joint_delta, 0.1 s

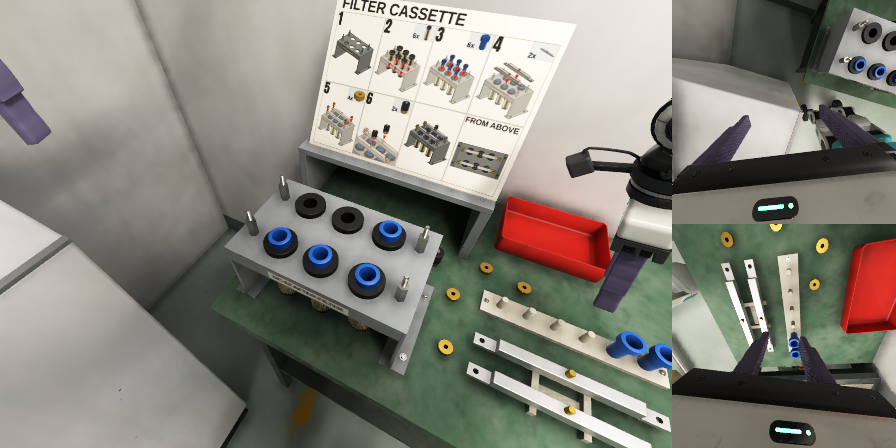R joints 111 63 -119 105 -87 94 -11, 394 -393 190, -18 -21 -96, 78 -63 0, 56. L joints -18 125 35 94 125 -99 23, 399 389 427, 0 0 -100, 0 -100 0, 128. Torso joints 408. Base. Head 3 49. Camera 148 4 594, 65 4 -76, 5 -100 0

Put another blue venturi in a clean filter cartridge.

R484560483487452494438500 L499501500500500500500500 B500500500 E501500
